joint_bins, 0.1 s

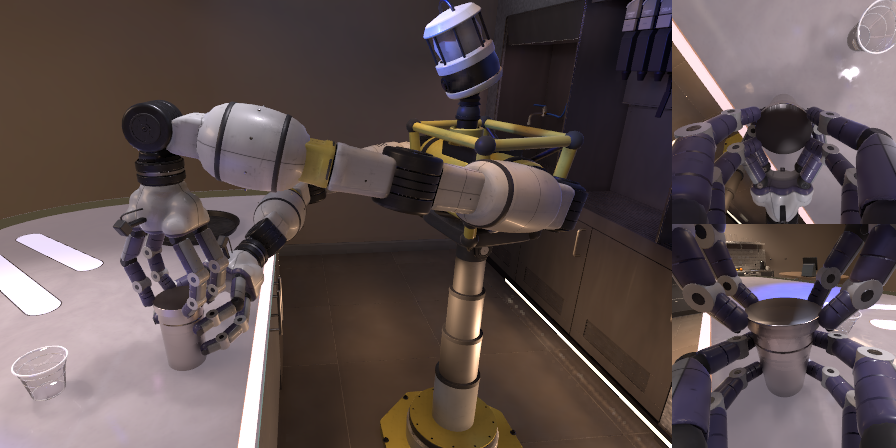R joints 81 -3 -88 64 30 -21 144, 948 375 71, 62 74 -26, 77 -64 0, 77, tips 29 -51 234, 29 52 234, -29 49 234, -29 -49 234. L joints 105 17 -92 32 -84 103 -24, 953 379 159, 0 0 -100, 77 -64 0, 74, tips 30 49 234, 29 -51 234, -29 -52 234, -29 50 234. Torso joints 570. Camera 872 1214 595, -27 -90 -34, -96 29 0

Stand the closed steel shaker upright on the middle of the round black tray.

128 128 128 128 128 128 128 79 128 128 128 128 128 128 128 128 128 128 128 128 129 127 128 127 128 129 127 75 128 128 128 128 128 128 128 128 128 128 128 128 128
